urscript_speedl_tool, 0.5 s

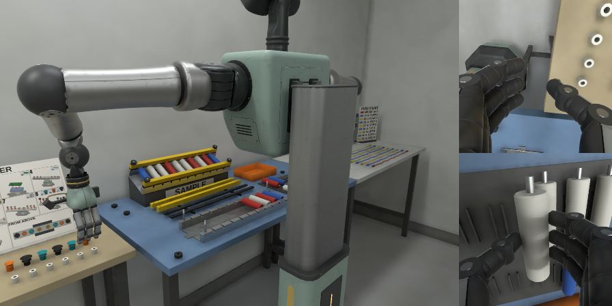R 427 493 1594, -15 98 -12, -75 -19 -64, 27, tips 0 -23 145, 23 21 146, 0 21 147, -23 21 147. L -422 449 845, 5 100 -4, -69 6 72, 24, tips 0 22 145, 23 -20 147, 0 -20 147, -23 -20 147. Base. Camera 579, 0 23 97, 100 0 0

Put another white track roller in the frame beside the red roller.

speedl(in_tool([0.007, 0.228, -0.015, 0.20, 0.01, -0.03]), a=5) # right
rq_move(231) # right
set_thumb([0.000, 0.000, 0.000]) # right
set_index([0.000, 0.000, 0.000]) # right
set_middle([0.000, 0.000, 0.000]) # right
set_ring([0.000, 0.000, 0.000]) # right
speedl(in_tool([0.001, 0.000, 0.001, 0.00, 0.00, 0.00]), a=5) # left
rq_move(205) # left
set_thumb([0.000, 0.000, 0.000]) # left
set_index([0.000, 0.000, 0.000]) # left
set_middle([0.000, 0.000, 0.000]) # left
set_ring([0.000, 0.000, 0.000]) # left
set_base([0.000, 0.000, 0.000])
